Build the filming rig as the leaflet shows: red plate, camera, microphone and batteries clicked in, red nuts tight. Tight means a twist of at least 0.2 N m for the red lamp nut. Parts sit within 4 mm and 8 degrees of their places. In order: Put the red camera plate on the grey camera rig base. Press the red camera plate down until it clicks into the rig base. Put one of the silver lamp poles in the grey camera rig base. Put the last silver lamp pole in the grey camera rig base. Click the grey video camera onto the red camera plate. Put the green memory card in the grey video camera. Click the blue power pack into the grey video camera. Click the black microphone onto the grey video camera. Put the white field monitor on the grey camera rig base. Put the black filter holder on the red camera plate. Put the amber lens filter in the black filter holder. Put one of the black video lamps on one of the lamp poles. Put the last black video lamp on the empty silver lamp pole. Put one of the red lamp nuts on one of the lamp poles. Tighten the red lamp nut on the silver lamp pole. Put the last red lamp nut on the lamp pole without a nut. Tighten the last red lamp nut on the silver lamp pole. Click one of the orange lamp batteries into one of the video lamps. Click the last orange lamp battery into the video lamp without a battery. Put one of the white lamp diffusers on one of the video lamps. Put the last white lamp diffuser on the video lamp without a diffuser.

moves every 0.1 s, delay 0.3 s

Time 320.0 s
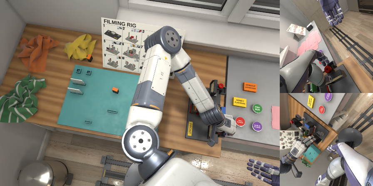C572 R616719249405496532504597524096t515488623i521606624m504606625r487607622l472604602e650683146 L592747287499600499400499507038t515480624i524427625m507428625r490460561l479460555e519660346

L501500499501444500500r500500502
L501500500501444500500r500500502l500500502e537538470
L500500499500444501500e535534468
L500501498500445501500r500499501e540515471
L500501498501445501500r500499501e548488477
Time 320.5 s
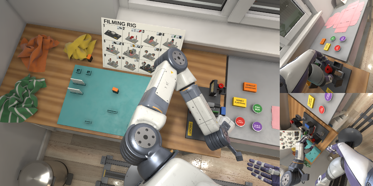C572 R616719249405496532504597524096t515488623i521606624m504606625r487607622l472604602e650683146 L593747287500600499434500425036t515479624i524428625m507428625r490461564l478460558e529681338

L501500499502453501500e544474485
L501498500501472500500
hold
hold
L499500500500500501500
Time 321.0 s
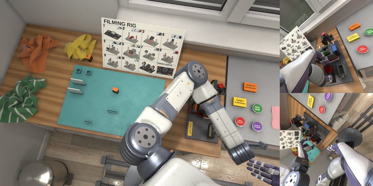C572 R616719249405496532504597524096t515488623i521606624m504606625r487607622l472604602e650683146 L593747287500600500516500401036t515479624i524428625m507428625r490460566l478460559e549684326

hold
hold
hold
hold
hold
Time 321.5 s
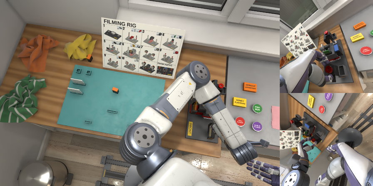C572 R616719249405496532504597524096t515488623i521606624m504606625r487607622l472604602e650683146 L592747287500600500517500401036t515479624i524428625m507428625r490460566l478460559e549684326

L499501501
hold
hold
hold
hold
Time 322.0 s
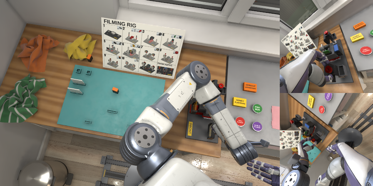C572 R616719249405496532504597524096t515488623i521606624m504606625r487607622l472604602e650683146 L592747287500600500517500401036t515479624i524428625m507428625r490460566l478460559e549684326

L500500499t500496500i500505500m500505500
L500500499500501500500t500495500
L501500499500502500500i500505500m500505500
L500500500500503500500t500496500i500505500m500505500
L500500500500506500500t500496500i500505500m500505500e500494503
L499501500500510500500i500505500m500505500
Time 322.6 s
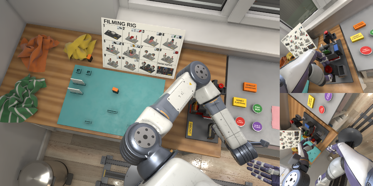C572 R616719249405496532504597524096t515488623i521606624m504606625r487607622l472604602e650683146 L592747287500600500516500401030t515476624i524431625m507431625r490460566l478460559e549684326

L500500500500520500500t500496500i500505500m500505500
L500500500500530499500t500501500i500500499m500502500e495480512
L501500500500543499500t500493498i499503499m500502499r500500499
L501501501500553500500t501485495i499507497m499505497r500500497l501500498e484463523
L500500500500559500500t501479493i498510497m499507496
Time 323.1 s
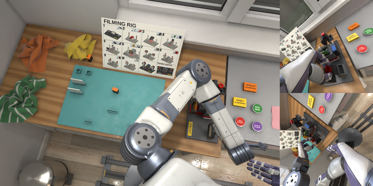C572 R616719249405496532504597524096t515488623i521606624m504606625r487607622l472604602e650683146 L592747287499600500502500400020t515472625i524437626m507438625r490460566l478460559e549681328

L500500500500560500500t501481494r500500497l501499497e471459525
L499500500499560500500i498511497m500507497r500500497e462466524
L500500500499560500500l500500498e454476523
L499500500499561500500r500500497l500500498e450486520
L499499501499560500500e465478513
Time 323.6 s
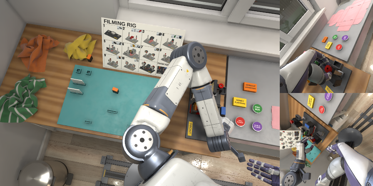C572 R616719249405496532504597524096t515488623i521606624m504606625r487607622l472604602e650683146 L593747287500600500426500433017t515470624i523437625m506440624r490460563l479460557e541665338

L500500501499561500500m500506498r500499497l500499498e491465503
L501500500499557500500
L503499500499537499500t500482494r500499498l500499498e525460489
L502499501499516500500
Lt500485496i499510497m500504499r499499498l500499498
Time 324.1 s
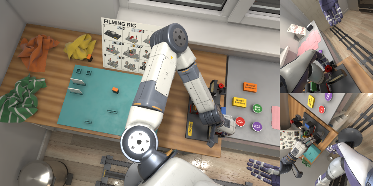C572 R616719249405496532504597524096t515488623i521606624m504606625r487607622l472604602e650683146 L592747287499600501404499527016t516470624i524437625m506440624r490459559l479459554e525652345

Lt501488497i499508498m500503499
Lr499499499
Lr500499500
hold
L502500500
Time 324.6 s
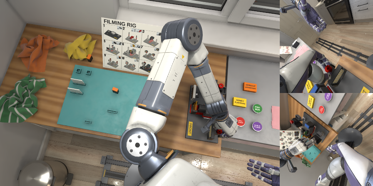C572 R616719249405496532504597524096t515488623i521606624m504606625r487607622l472604602e650683146 L592747287500600500418500557017t515470624i524437626m506439625r490458556l478458551e531641342

hold
hold
hold
L500499499500499500500t501494498i499504498m500502499
L501499499500497500500t500499500i500501500m500501500
